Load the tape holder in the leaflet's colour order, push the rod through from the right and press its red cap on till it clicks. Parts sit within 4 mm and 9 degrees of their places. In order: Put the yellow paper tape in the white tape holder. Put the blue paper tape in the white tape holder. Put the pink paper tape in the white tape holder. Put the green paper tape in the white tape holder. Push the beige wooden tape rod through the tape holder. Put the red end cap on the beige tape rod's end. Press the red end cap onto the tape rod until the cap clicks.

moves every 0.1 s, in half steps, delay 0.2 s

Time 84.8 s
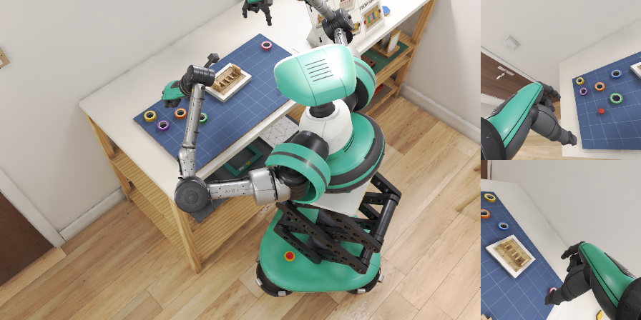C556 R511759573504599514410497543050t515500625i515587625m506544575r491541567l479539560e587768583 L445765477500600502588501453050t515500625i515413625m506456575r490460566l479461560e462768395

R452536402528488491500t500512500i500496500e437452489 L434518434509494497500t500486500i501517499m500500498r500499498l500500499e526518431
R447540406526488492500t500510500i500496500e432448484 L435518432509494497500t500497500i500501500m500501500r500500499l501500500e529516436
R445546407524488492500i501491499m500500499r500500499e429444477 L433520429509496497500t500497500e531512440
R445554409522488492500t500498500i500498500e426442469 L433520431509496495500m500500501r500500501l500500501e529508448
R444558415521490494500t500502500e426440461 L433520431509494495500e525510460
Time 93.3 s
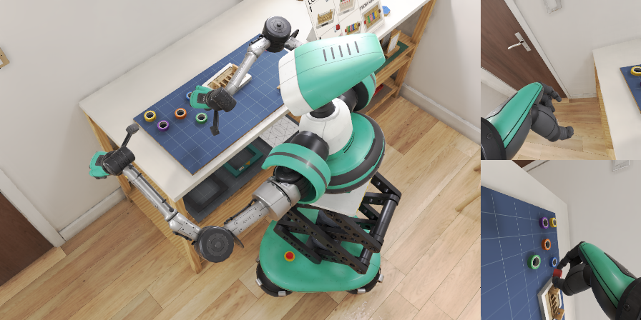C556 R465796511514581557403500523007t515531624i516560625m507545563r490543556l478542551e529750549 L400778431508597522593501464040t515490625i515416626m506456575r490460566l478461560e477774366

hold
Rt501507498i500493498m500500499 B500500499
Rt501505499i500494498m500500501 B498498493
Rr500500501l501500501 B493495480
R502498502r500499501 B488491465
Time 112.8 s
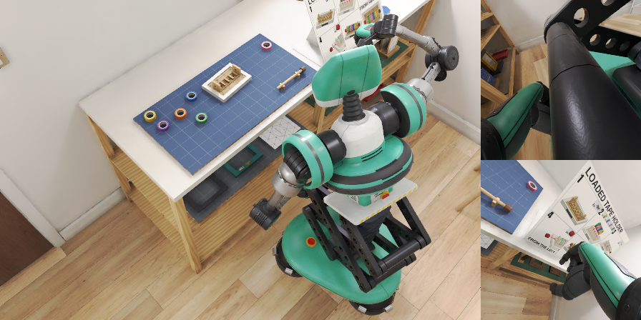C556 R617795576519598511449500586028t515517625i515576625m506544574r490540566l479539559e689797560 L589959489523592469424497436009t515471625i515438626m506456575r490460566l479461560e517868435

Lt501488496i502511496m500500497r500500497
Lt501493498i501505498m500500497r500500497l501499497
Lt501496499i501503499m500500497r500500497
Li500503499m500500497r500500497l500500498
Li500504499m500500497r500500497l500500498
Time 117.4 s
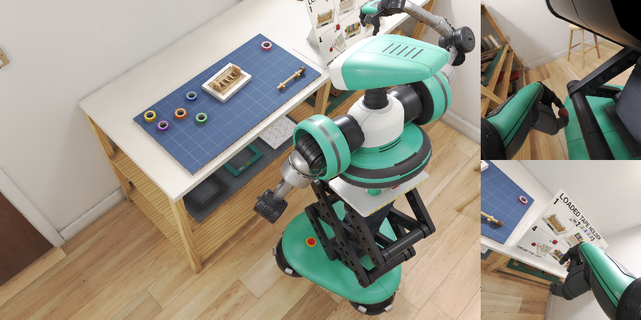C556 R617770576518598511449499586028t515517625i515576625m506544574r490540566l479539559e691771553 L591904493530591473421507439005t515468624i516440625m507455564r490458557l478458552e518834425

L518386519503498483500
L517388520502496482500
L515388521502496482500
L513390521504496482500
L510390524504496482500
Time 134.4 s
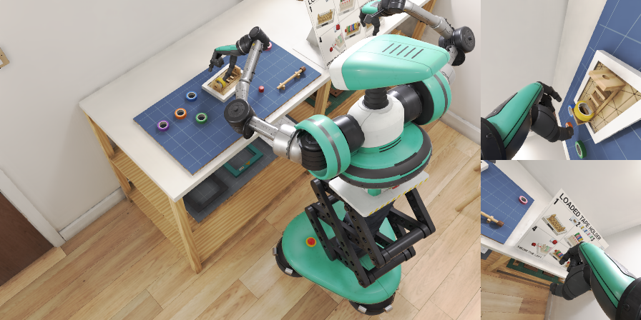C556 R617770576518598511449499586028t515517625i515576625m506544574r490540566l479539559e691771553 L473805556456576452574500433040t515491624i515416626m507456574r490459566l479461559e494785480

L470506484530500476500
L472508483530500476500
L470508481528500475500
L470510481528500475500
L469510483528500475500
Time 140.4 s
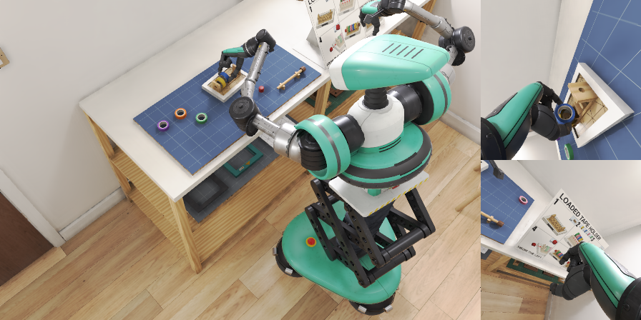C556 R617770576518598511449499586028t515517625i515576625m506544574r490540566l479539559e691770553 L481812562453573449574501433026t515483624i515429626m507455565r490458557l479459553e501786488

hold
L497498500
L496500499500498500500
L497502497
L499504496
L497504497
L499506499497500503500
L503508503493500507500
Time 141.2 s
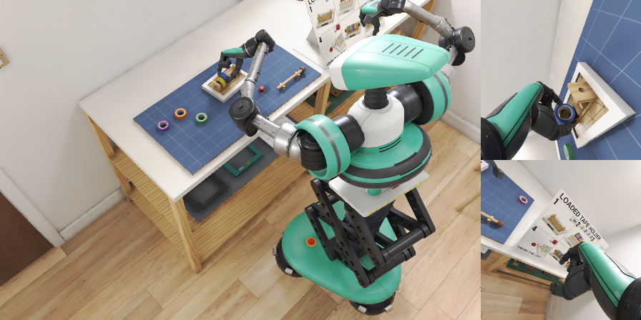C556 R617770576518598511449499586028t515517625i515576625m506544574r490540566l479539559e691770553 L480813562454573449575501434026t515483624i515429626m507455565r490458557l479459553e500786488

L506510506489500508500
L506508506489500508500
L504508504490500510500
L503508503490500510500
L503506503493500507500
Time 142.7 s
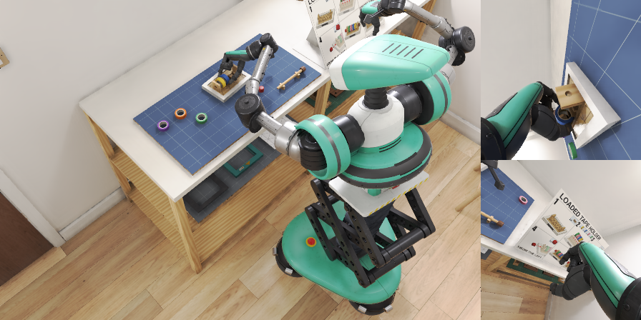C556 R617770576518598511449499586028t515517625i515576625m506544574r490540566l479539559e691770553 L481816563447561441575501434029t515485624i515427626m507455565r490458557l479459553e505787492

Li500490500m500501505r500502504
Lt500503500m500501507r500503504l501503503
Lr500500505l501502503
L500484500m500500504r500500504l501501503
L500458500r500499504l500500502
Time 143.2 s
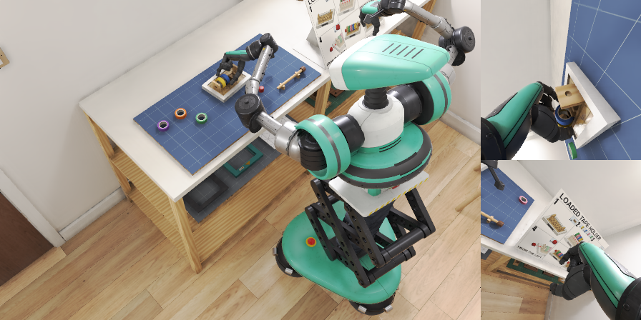C556 R617770576518598511449499586028t515517625i515576625m506544574r490540566l479539559e691770553 L481816563447561441575501434040t515491624i515416626m507456571r490461562l479461556e505787492

L506440506504500496500r500500502l500500502
L514440517510500490500e503468509
L524458530518500485500e508474514
L532482538524500479500
L535500541528500475500l500500501
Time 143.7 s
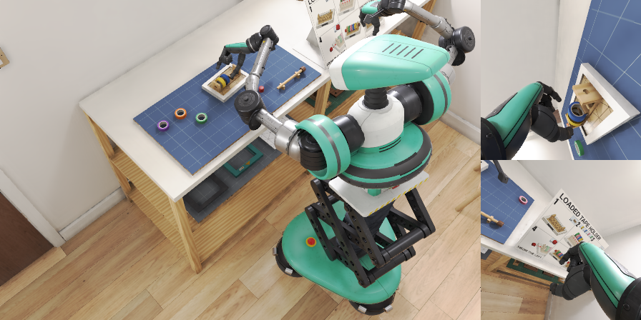C556 R617770576518598511449499586028t515517625i515576625m506544574r490540566l479539559e691770553 L483805565450566444575501434040t515491624i515416626m507456574r490460566l479461559e506781494

L532506541531500475500
L531508540530500476500
L532510541530502476500
L534510543530502476500
L534508543530500476500
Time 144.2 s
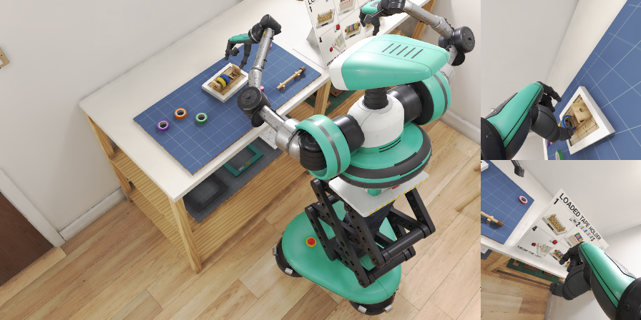C556 R617770576518598511449499586028t515517625i515576625m506544574r490540566l479539559e691771553 L492806576467587463575500434040t515491624i515416626m507456574r490460566l479461560e509782496

L534506543531500475500
L534506543531500475500
L532508541530500476500
L532508541530502476500
L534510543530502476500
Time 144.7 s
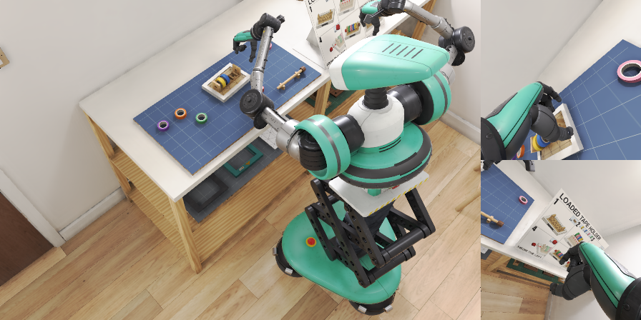C556 R617770576518598511449499586028t515517625i515576625m506544574r490540566l479539559e691771553 L503809589490599490575501434040t515491624i515416626m507456574r490460566l479461560e511787497

L535510541531500475500e503520494
L534512540530500473500
L529510538528500475500
L531512540530500476500
L532512544530500476500
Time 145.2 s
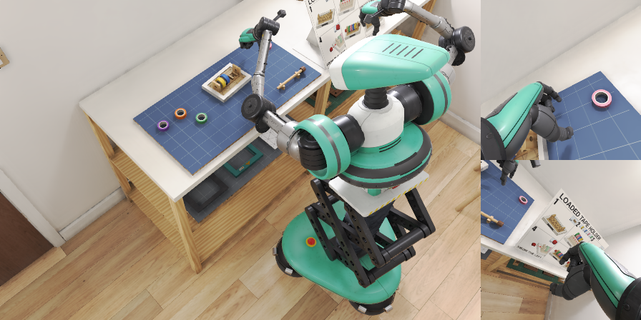C556 R617770576518598512449499586028t515517625i515576625m506544574r490540566l479539559e691770553 L512812600511599513574500433040t515491624i515416626m507456574r490460566l479461560e513792496

L534514545531500475500
L532514544531500475500
L528514537527500479500
L521508530521500485500
L515504518514500489500
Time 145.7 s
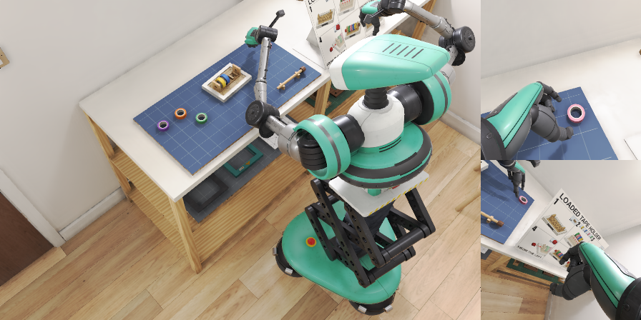C556 R617770576518598511449499586028t515517625i515576625m506544574r490540566l479539559e691770553 L521815612532587537575501433040t515491624i515416626m507456574r490460566l479461560e517799495

L507502507
hold
hold
hold
L500514497t500496500i500503500
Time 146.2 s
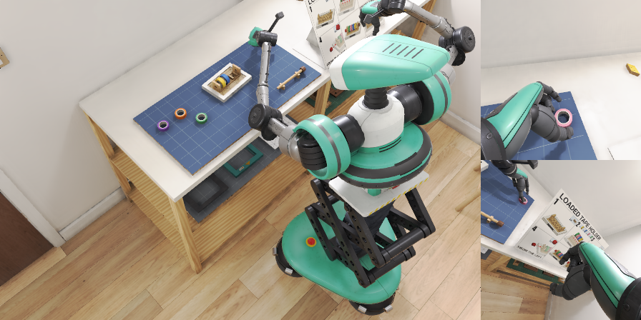C556 R617770576518598511449499586028t515517625i515576625m506544574r490540566l479539559e691770553 L524815615538582544575501433040t515491624i515416626m507456574r490460566l479461560e518801495

L500528497
L500534497t500496500i500503500
L499528499t500496500i500504500
L500518500i500505500
L500508500t500497500i500505500
Lt500496500i500506500
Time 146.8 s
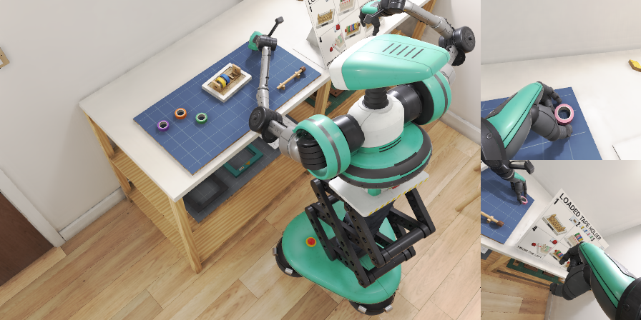C556 R617770576518598511449499586028t515517625i515576625m506544574r490540566l479539559e691770553 L524822615538582544575501433031t515485624i515421626m507456574r490460566l479461560e518804494

Li500507500
L500502500t500496500i500507500
Lt500499500
L500498500t500494499i501507498l500499499
L501476499491500508500t501488498i502511497m500500497r500500497l501499498
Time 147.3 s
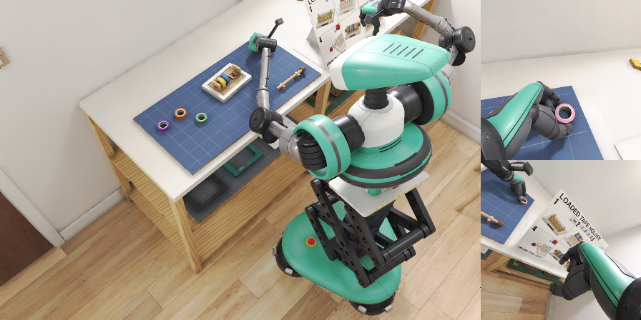C556 R617770576518598511449499586028t515517625i515576625m506544574r490540566l479539559e691770553 L524822615538582544575501433027t515484625i515428626m507456574r490460566l479461560e518804494

L500452497482500515500t501486498i502512497l501500497
L493438487474500522500t501488498i501510498m500500497r500500497l501500497
L483446472470500524500t500490498i500509498m500500497r500500497e491442523
L471460456470500527500t501489498i501510498m500500497r500500497l500500498e482454510
L458472446470500527500t501487498i502512497m500500497r500500497l500500498
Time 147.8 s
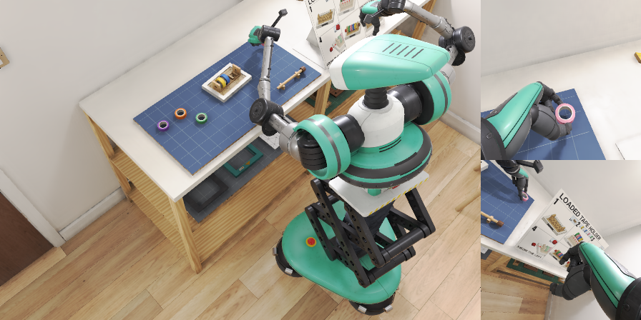C556 R617770576518598511449499586028t515517625i515576625m506544574r490540566l479539559e691770553 L522813612526592530575501433025t515483624i515429625m507456570r490460562l479461556e518794499

L454478442469500525500t501486498i502513497m500500497r500500497l500500498
L451478439467500527500t501485498i502514497m500500497l500499498
L454478439467500527500m500500497r500499498l500499498
L452480437467500527500m500500497l500499498
L451482439467500527500m500499498r499499499
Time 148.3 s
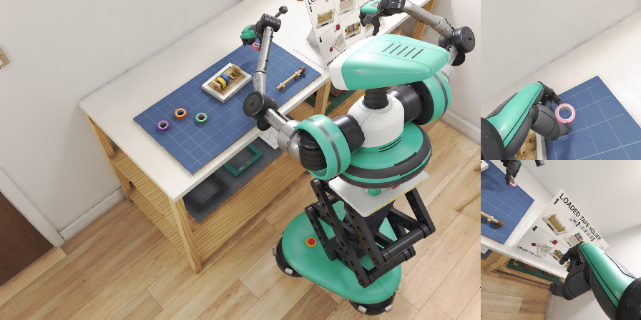C556 R617770576518598511449499586028t515517625i515576625m506544574r490540566l479539559e691770553 L508806595500600502575501433024t515482624i516429625m507456565r491460558l479460553e512788497

L449482437469500525500
L452482437469500525500m500499499r499499499l500499499
L454484436469500525500
L454484436467500527500e475480483
L454488439467500527500r500498499
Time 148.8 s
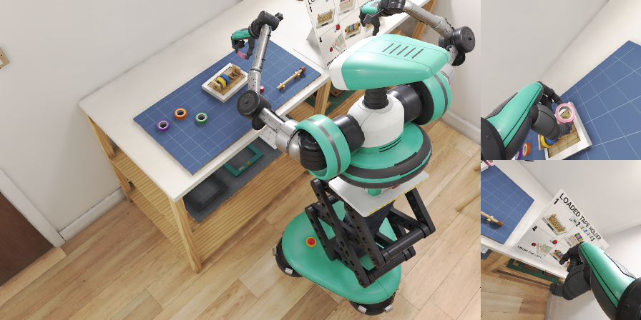C556 R617770576518598511449499586028t515517625i515576625m506544574r490540566l479539559e691770553 L495802580479595478574501433025t515482624i516429625m507455563r490459557l478459551e507784494

L459496447467500527500
L466512457469500525500t501488498i501512497
L480534474470500524500t501490499i501511498
L494552489474500520500t501494499i500506499
L501554499484500513500t501493499m500500501r500500501l500500501
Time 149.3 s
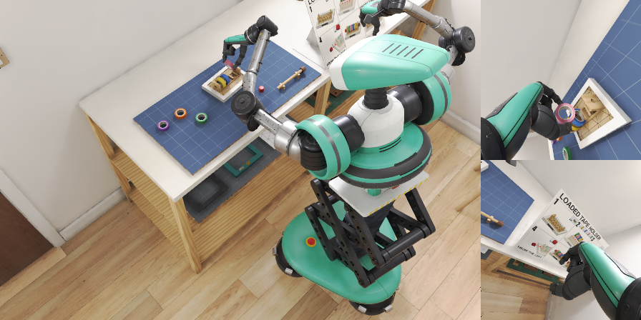C556 R617770576518598511449499586028t515517625i515576625m506544574r490540566l479539559e691770553 L485803567458579455574501433025t515482624i515429625m507455563r490457556l478458551e503782491

L500542500494500506500t500494499
L500522500m500501502r500501501
L501508499r500501501l501501501
Lt500493499
hold
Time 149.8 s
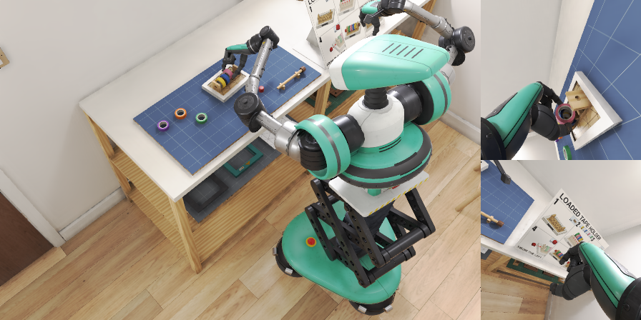C556 R617770576518598512449499586028t515517625i515576625m506544574r490540566l479539559e691770553 L485812566454573450574501433026t515483624i515429625m507456565r490458557l478459552e505785492

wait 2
L499498501499498501500
L499500501
L500502500
L499504496499500501500
L499504496
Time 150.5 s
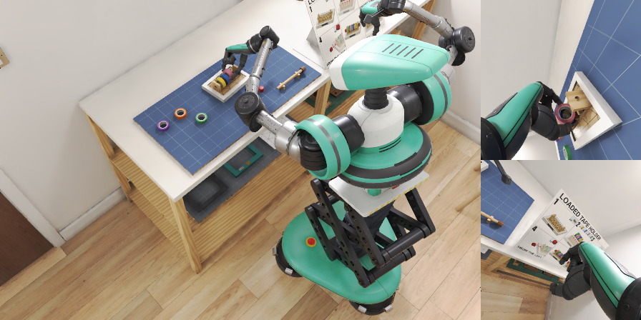C556 R617770576518598511449499586028t515517625i515576625m506544574r490540566l479539559e691770553 L485812567454572449575501433025t515483624i515429625m507456565r490458558l478459552e505785493

L499506499496500501500
L503508503491500506500
L504508504490500510500
L506508506490500510500
L504510504490500510500
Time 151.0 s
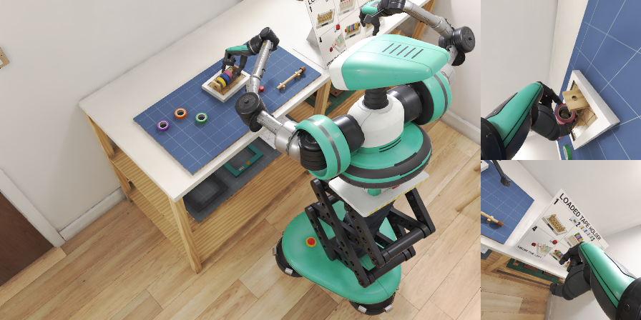C556 R617770576518598511449499586028t515517625i515576625m506544574r490540566l479539559e691770553 L485814566452568446575500434025t515483624i515429625m507456565r490458558l478459552e507786494

L503508503490500510500
L503506500493500507500
hold
hold
hold
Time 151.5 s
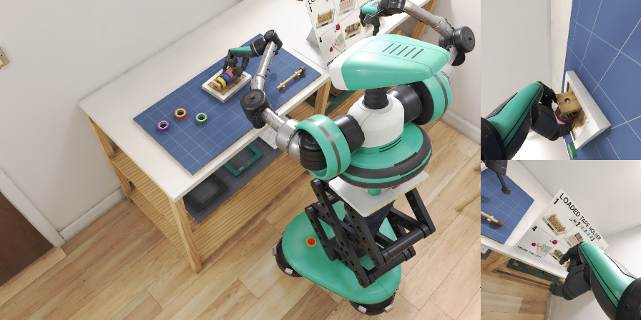C556 R617770576518598511449499586028t515517625i515576625m506544574r490540566l479539559e691770553 L485816567447560441575501434025t515483624i515429625m507456565r490458558l478459552e510786496

Lt500497500i501503500
Lt499500500i500501500
Lt500501500i500499500
Lt500502500i500499500
Lt500502500i500498500
Lt500503500i500497500
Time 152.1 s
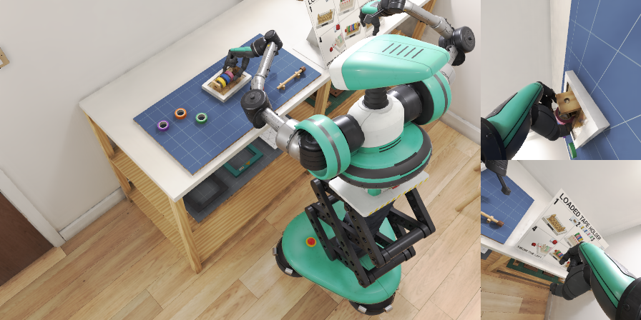C556 R617770576518598511449499586028t515517625i515576625m506544574r490540566l479539559e691770553 L485816567447560441575501434028t515484624i515428626m507456565r490458558l478459552e510786496

Lt500508500i500490500m500501504r500500502l500500502
Lt500506500i500490500m500500506l500500503
Lt500503500m499500506r500503504l500501503
Lm499500505r500503504l500500502
L500484500l500500502
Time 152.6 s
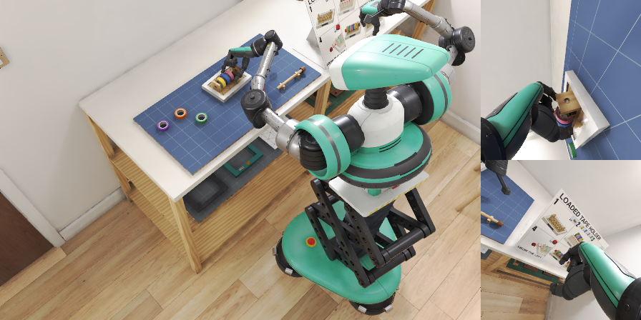C556 R617770576518598511449499586028t515517625i515576625m506544574r490540566l479539559e691770553 L485816567447560441575501434040t515491624i515417626m507456570r490459560l478460555e510786496

L500458500m500500502r500500502
L497438491503502494500r500500502l500500502e482468493
L490434479510502487500m500500501e461472474
L482452465517504480500r500499501e447488454
L478478457523504475500r500499502l501501502e441508440
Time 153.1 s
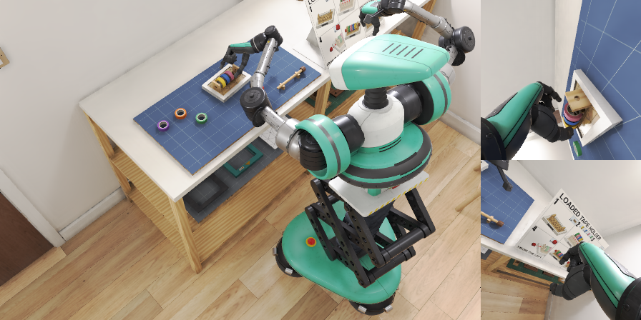C556 R617770577518598511449499586028t515517625i515576625m506544574r490540566l479539559e691770553 L485805566449564443574500433040t515491624i515416626m506457574r490461565l478460558e506781494

L473494453526504472500r500499501
L473502450527504470500l501501501
L473502450526506472500
L473504450524506470500
L473506450524504470500
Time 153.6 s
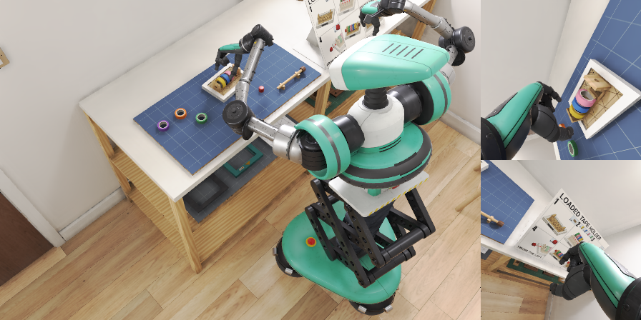C556 R617770576518598511449499586028t515517625i515576625m506544574r490540566l479539559e691771553 L479804556463584460571497429040t515491624i515416626m506457574r490460566l479461560e492786477

L472506452527504470500
L473506450526504472500
L472508449524506470500
L473510450524506470500
L473510450527506470500
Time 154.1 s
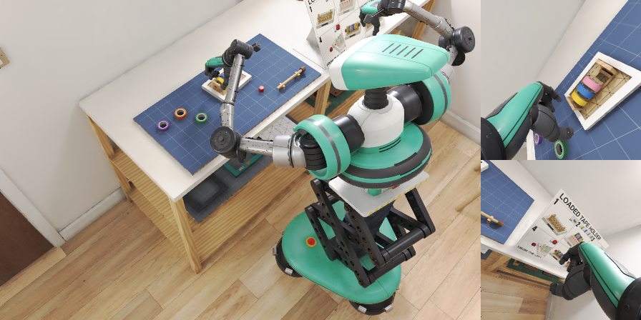C556 R617770576518598511449499586028t515517625i515576625m506544574r490540566l479539559e691771553 L473806544485597481566496425040t515491624i515416626m506457574r490460566l479461560e484791455

L475512452527504470500e494496400
L473514450526504472500
L472516452526506472500
L472516452527506470500
L473516453526506469500
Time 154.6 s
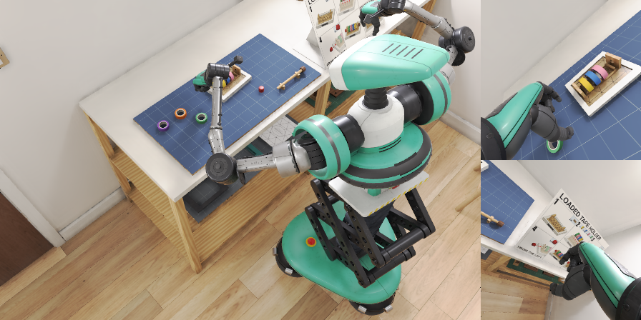C556 R617770576518598511449499586028t515517625i515576625m506544574r490540566l479539559e691771553 L467809533510599503561496421040t515491624i515416626m506457574r490460566l479461560e482790429

L475518452526506469500
L475518452524506470500
L478518455524506473500
L479516462523504475500e512392463
Re500500500 L480512469519502479500e509420483
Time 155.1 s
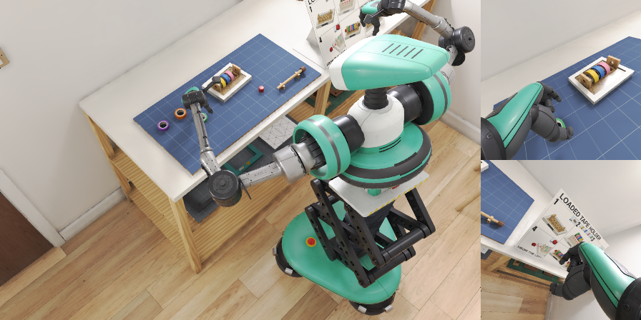C556 R617770576518598511449499586028t515517625i515576625m506544574r490540566l479539559e691771553 L461813522536590523556499417040t515491624i515416626m506457574r490460566l479461560e485776409

L482508476514500486500
L490504487
hold
hold
hold
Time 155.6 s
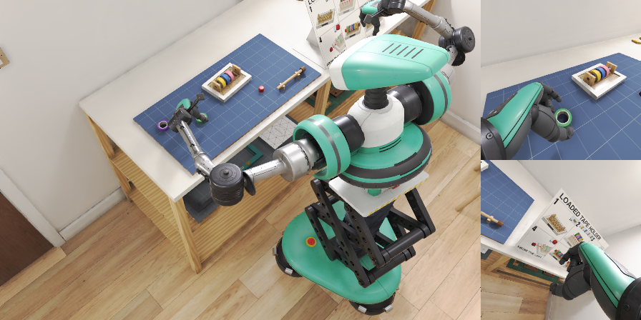C556 R617770576518598511449499586028t515517625i515576625m506544574r490540566l479539559e691771553 L457815516548582532554502416040t515491624i515416626m506457574r490460566l479461560e486765407

hold
L501514499500498497500t500496500i500503500
L499528499t500495500i500504500
L499534499
L499530499t500496500i500505500
L501518499t500497500i500505500
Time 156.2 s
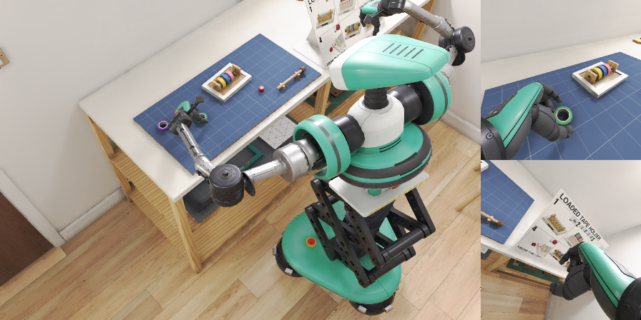C556 R617770576518598511449499586028t515517625i515576625m506544574r490540566l479539559e691771553 L457820516549581533555501417034t515487624i515419626m506457574r490460566l479461560e486767407

L500508500t500497500i500505500
Lt500496500i500506500
Lt500496500i500506500
Lt500495500i500507500
Lt499500500i500507500
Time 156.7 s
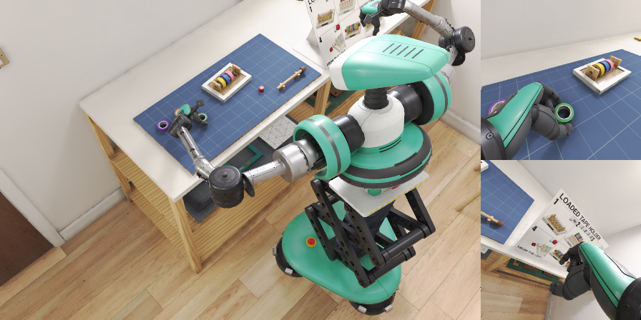C556 R617770576518598512449499586028t515517625i515576625m506544574r490540566l479539559e691770553 L457822516549581533555501417027t516483625i515426626m506457574r490460566l479461560e486768407

L503496500497500500500t500495499i501507498
L506476503490498510500t500490498i501512497m500500497r500500498l500500498
L508452509484496518500t501486498i501512497r500500497
L514442517480498523500t501487498i501510498m500500497r500500497l501500497
L518450524479496521500t501486498i501511498m500500497r500500497e491586520
L518462533477494522500t501485497i502514497m500500497r500500497l501499497e487624547
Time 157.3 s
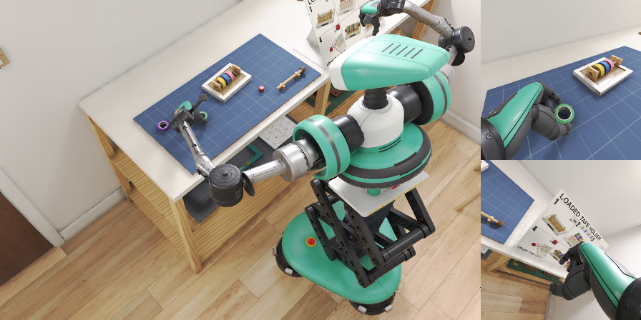C556 R617770576518598511449499586028t515517625i515576625m506544574r490540566l479539559e691770553 L458816517541587527556499417025t515482624i515429625m506457571r490460564l479461558e486767407

L524466550477492525500m500500497r500500497e483612582
L536470568474494528500m500500497r500500497l500500498
L546472578474494531500m500500497r500499497l500500498
L550472580473496532500
L550474580472496531500m500500497r500499498l500499498
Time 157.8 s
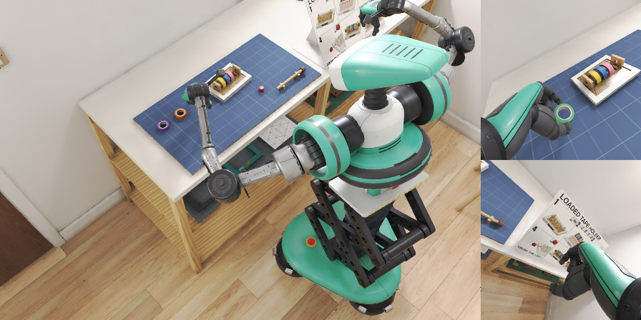C556 R617770576518598512449499586028t515517625i515576625m506544574r490540566l479539559e691771553 L464808528520597510561496421024t515482624i516429626m506457567r490460559l479460554e482790428

L548476580472494531500
L546480581472494531500
L546484581472496531500m500498499r499499499l500499499
L546488581474496531500
L545492579474494531500
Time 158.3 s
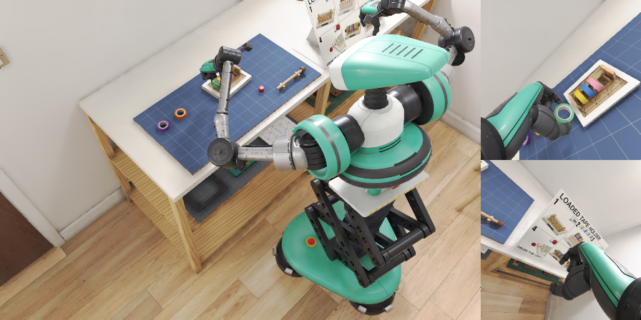C556 R617770576518598512449499586028t515517625i515576625m506544574r490540566l479539559e691771553 L477802549490598484567495426024t515482624i516429626m506456563r490459557l479459552e486790462

L543494581472494531500r500498499
L542498579472494531500
L541506572473496532500
L535522555474496531500
L520544531476496527500
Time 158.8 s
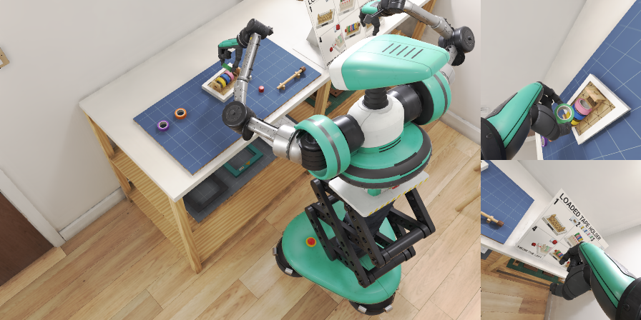C556 R617770576518598512449499586028t515517625i515576625m506544574r490540566l479539559e691771553 L486800566469588463572497431025t515482624i516429626m506455563r490457556l478458551e501781490

L506560511480496523500
L499556501489498514500t502489498i501511497
L499540499t501493499i500507498e503510500
L500518497t501494500i500506499m500501501r500500501l500500501
L500504497500500500500
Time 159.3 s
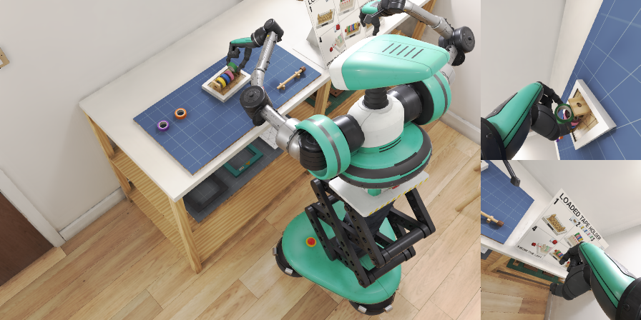C556 R617770576518598511449499586028t515517625i515576625m506544574r490540566l479539559e691771553 L489811572454573449575501434025t516482624i515429625m506455563r490457556l478458551e510783497

Lt500493499m500501502r500501502
L500500500
hold
hold
hold
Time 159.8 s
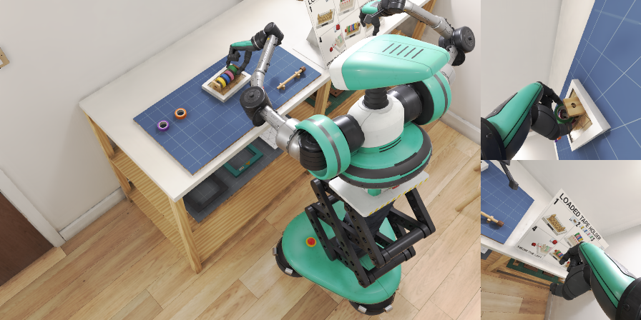C556 R617770576518598511449499586028t515517625i515576625m506544574r490540566l479539559e691771553 L489812571454573449575500434025t516482624i515428626m506456565r490458558l478458552e510783497

L500500500
L497502500500502500500
hold
L497504497
L499506496
L499506496499500501500
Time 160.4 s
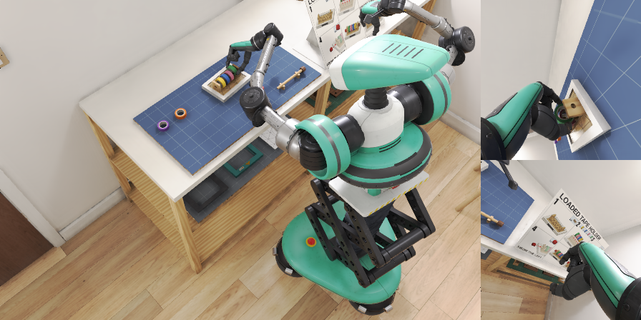C556 R617770576518598511449499586028t515517625i515576625m506544574r490540566l479539559e691771553 L489813571454573449574500433025t516482624i515428626m506456565r490458558l478458552e509783496

L499506499496500504500
L501508501493500507500
L504508504489500508500
L506508506487500510500
L504508504490500510500
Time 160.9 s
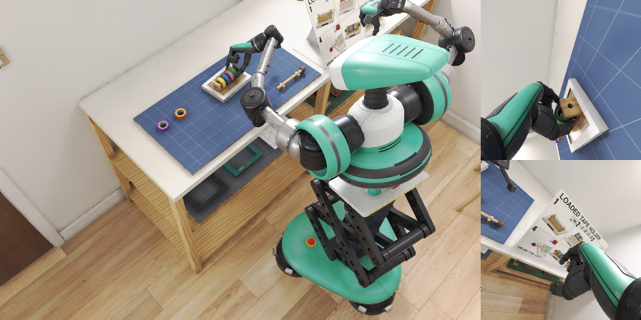C556 R617770576518598511449499586028t515517625i515576625m506544574r490540566l479539559e691771553 L489815571451568446574500433025t516482624i515428626m506456565r490458558l478458552e511784498

L506508503491500508500
L501506501494500506500
L501502501t499494499l501501501
hold
hold
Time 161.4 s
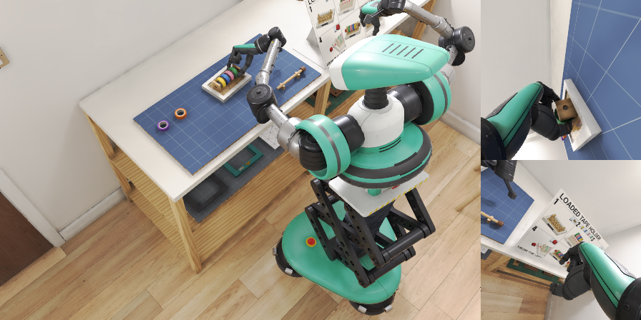C556 R617770576518598511449499586028t515517625i515576625m506544574r490540566l479539559e691771553 L489816572447561442574501433025t516482624i515428626m506456565r490458558l478459552e515784500

hold
Lt500497500i500503500
Lt501500500i500499500
Lt500501500i500499500
Lt500502500i500498500
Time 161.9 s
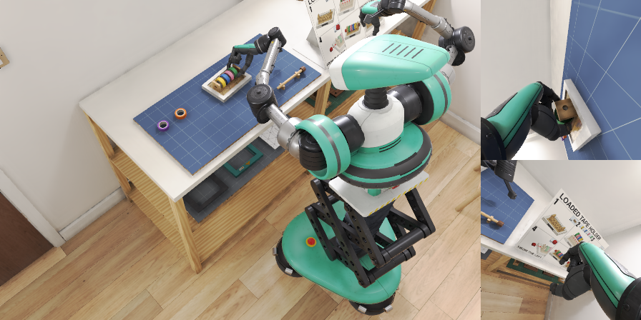C556 R617770576518598511449499586028t515517625i515576625m506544574r490540566l479539559e691771553 L489816572447561442574501433026t515483624i515427626m506456565r490458558l479459553e515784500

Lt500503500i500498500
Lt500504500i500496500
Lt500503500i500494500m500501504r500500502l500501502
Lt500501500m500500506r500500504l500501504
Lt500499500m500500506
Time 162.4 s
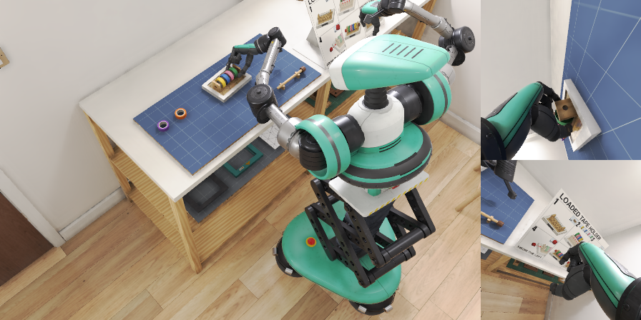C556 R617770576518598511449499586028t515517625i515576625m506544574r490540566l479539559e691771553 L489816572447562442574501433033t515487624i515422626m506456566r490458558l479460553e515784500

L500498500t500499500m500500505r500500503l500500503
L499478499
L499452499m500500502r500500502l500500502
L507434499500508497500
L518434499500520494500m500500501
